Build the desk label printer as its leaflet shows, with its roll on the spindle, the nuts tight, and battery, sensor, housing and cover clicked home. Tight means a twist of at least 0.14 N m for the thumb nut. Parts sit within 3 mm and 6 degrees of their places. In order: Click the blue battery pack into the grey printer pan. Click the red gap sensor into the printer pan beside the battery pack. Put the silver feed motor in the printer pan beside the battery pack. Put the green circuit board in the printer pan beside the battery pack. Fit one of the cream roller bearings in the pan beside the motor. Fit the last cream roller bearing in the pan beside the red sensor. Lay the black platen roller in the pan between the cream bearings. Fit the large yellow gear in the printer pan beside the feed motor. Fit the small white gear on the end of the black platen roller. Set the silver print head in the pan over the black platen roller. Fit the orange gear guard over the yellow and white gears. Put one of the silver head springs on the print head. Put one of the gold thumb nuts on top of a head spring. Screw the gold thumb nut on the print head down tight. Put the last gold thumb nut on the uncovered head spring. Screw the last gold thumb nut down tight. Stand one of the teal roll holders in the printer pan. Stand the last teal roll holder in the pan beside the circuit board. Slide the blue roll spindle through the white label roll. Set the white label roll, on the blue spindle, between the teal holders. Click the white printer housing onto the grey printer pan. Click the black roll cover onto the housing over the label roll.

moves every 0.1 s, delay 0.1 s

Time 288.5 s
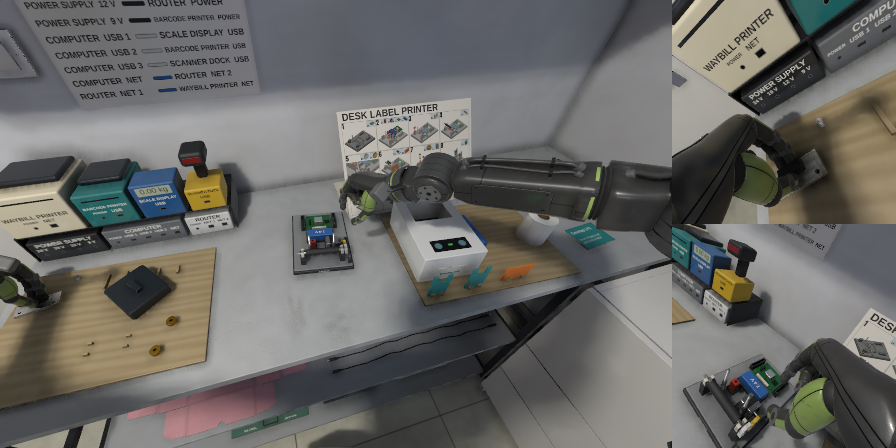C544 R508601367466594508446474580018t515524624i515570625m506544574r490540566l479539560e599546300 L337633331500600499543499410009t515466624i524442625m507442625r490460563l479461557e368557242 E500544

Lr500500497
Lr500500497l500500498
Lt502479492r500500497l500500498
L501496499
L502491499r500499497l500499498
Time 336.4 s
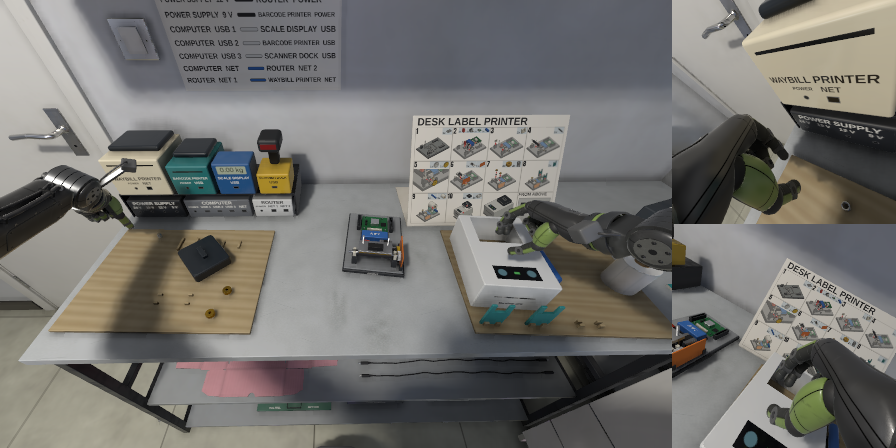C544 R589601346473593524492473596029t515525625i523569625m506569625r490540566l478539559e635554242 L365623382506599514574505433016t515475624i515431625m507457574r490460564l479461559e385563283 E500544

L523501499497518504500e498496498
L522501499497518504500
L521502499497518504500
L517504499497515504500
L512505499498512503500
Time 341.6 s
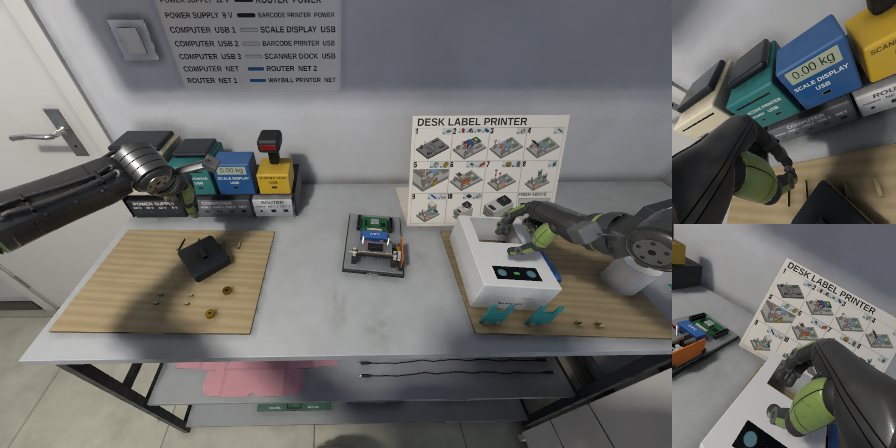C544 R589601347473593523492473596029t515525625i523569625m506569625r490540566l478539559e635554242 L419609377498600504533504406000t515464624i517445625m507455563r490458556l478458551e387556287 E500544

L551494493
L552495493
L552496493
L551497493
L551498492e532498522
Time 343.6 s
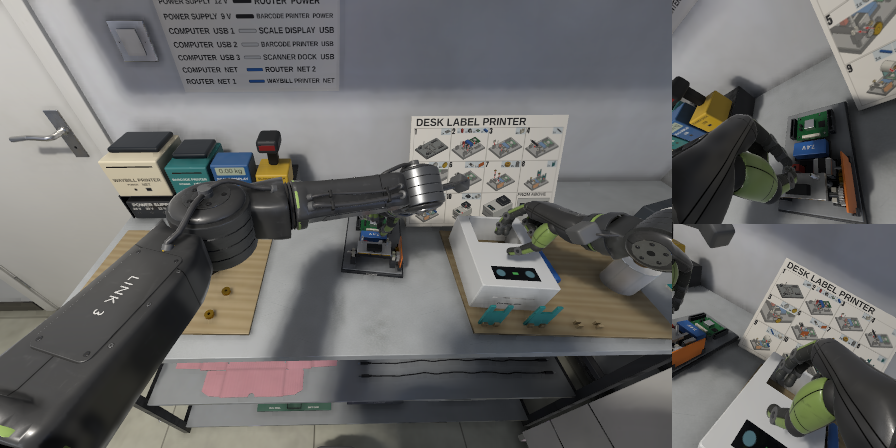C544 R588601346473593524492473596029t515525625i523569625m506569625r490540566l478539559e634554242 L527611363498600504533504406000t515464624i517445625m507455563r489457556l478458551e465559311 E500544

L504503498
hold
hold
hold
Lt503489496
hold
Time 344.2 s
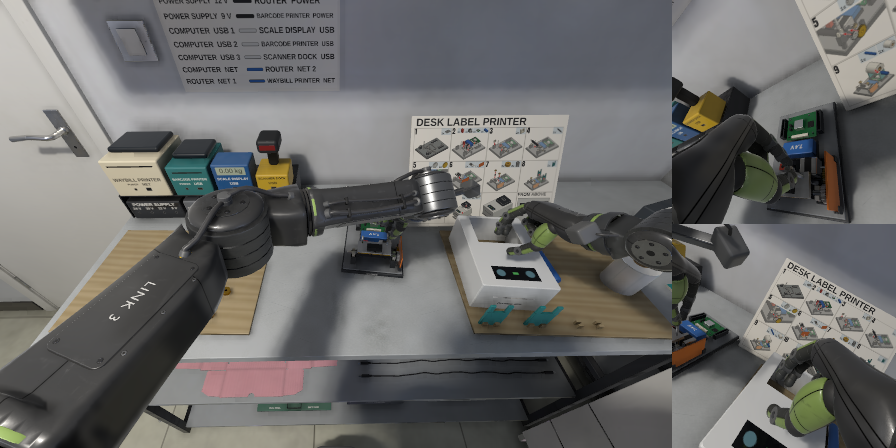C544 R588601346473593524492473596029t515525625i523569625m506569625r490540566l478539559e634554242 L532614363498600504533505406000t515464624i517445625m507455563r489457556l478458551e469560310 E500544

L498499499
hold
L498499499
hold
hold
hold
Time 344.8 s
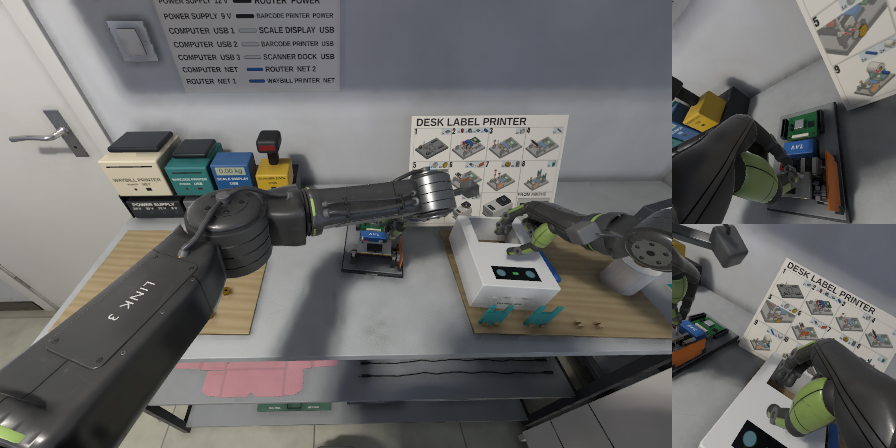C544 R588601346473593524492473596029t515525625i523569625m506569625r490540566l478539559e634554242 L532614363498600504533505406000t517464624i517444625m507455563r489457556l478458551e468560310 E500544

L498500498
L498501498
L498501498
L498500498
hold
hold
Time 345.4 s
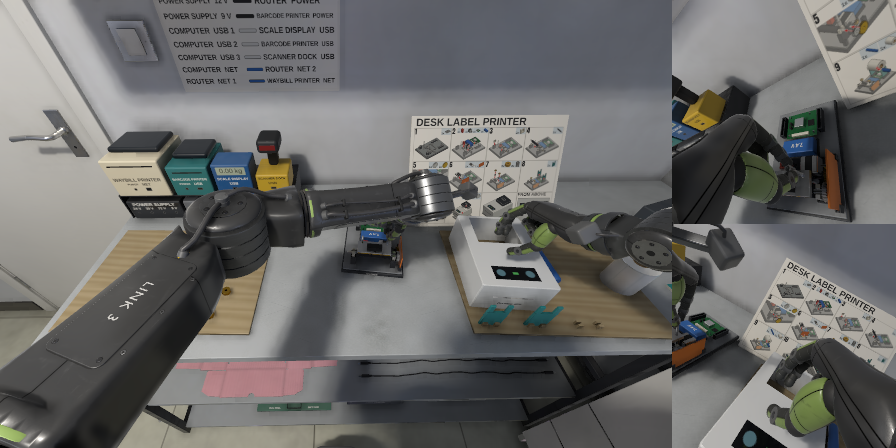C544 R588601346473593524492473596029t515525625i523569625m506569625r490540566l478539559e634554242 L531615362498600504533505406000t517464624i517444625m507455563r489457556l478458551e468561310 E500544

Lt500490497
hold
L500499499
L500500499
L499501499
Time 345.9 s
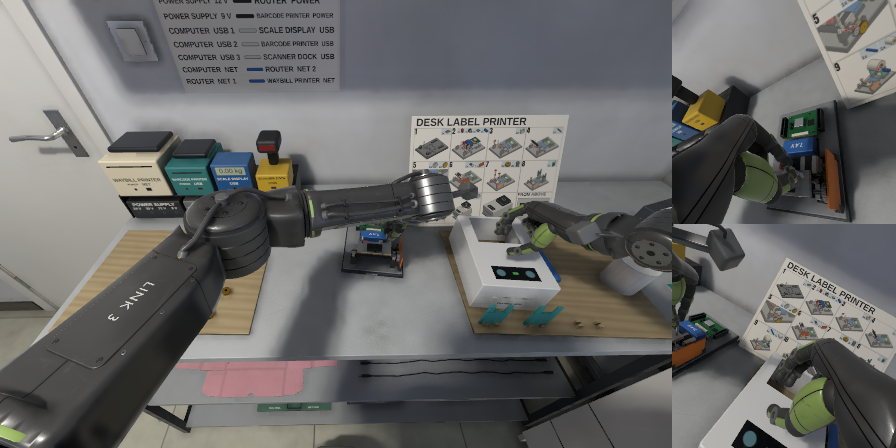C544 R588601346473593524492473596029t515525625i523569625m506569625r490540566l478539559e634554242 L532615362498600504533504406000t515464624i517445625m507455563r489457556l478458551e468561310 E500544

L499501499
L499501499
L499501498
hold
hold
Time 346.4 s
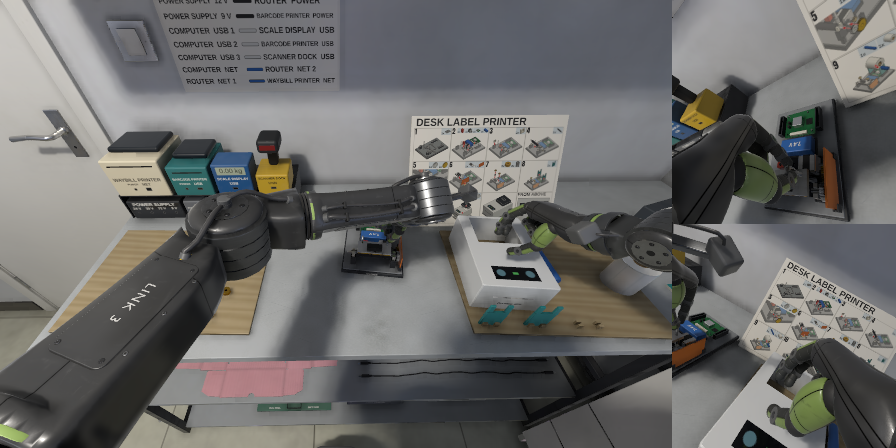C544 R588601346473593524492473596029t515525625i523569625m506569625r490540566l478539559e634554242 L532616362498600504533504406000t515464624i517445625m507455563r489457556l478458551e468562310 E500544

hold
L498500499
L498501499
L498503499
L498504499
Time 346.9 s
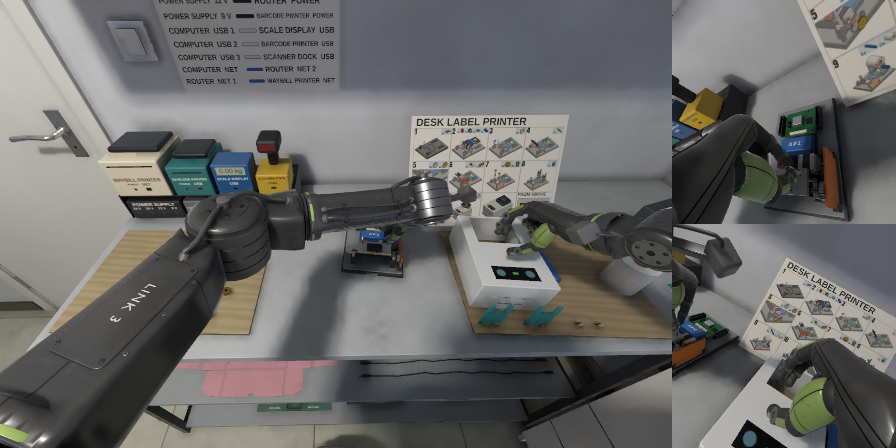C544 R588601346473593524492473596029t515525625i523569625m506569625r490540566l478539559e634554242 L531617362498600504533504406000t516464624i517445625m507455563r489457556l478458551e468562310 E500544

L498504499
L498504499e501511498
L498505499
L498505499
L499498499
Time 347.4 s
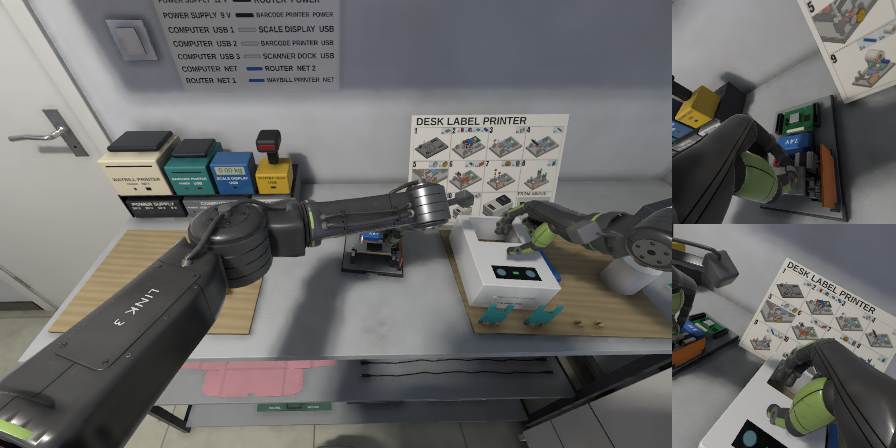C544 R588601346473593524492473596029t515525625i523569625m506569625r490540566l478539559e634554242 L531619362498600504533504406000t516464624i517445625m507455563r489457556l478458551e468565310 E500544

hold
hold
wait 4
L499500499
L499502499
L499504499
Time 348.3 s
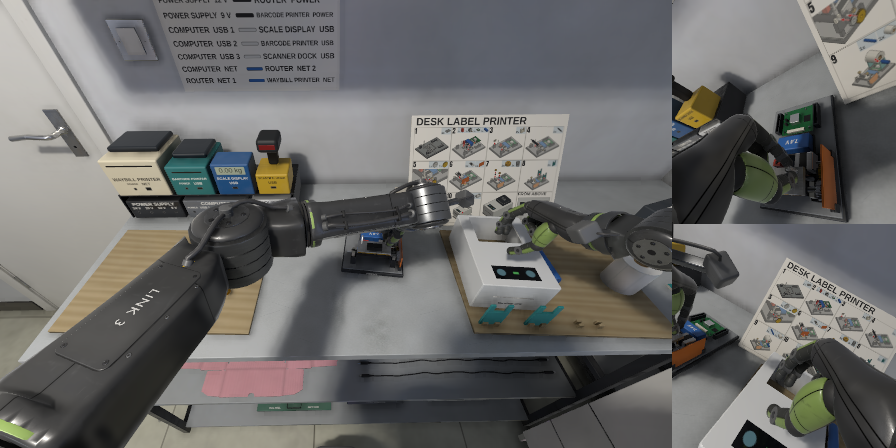C544 R588601346473593524492473596029t515525625i523569625m506569625r490540566l478539559e634554242 L531619362498600504533505406000t516464624i517445625m507455563r489457556l478458551e468565310 E500544

L499504499
L499502499
hold
hold
Lt501493498i501506498
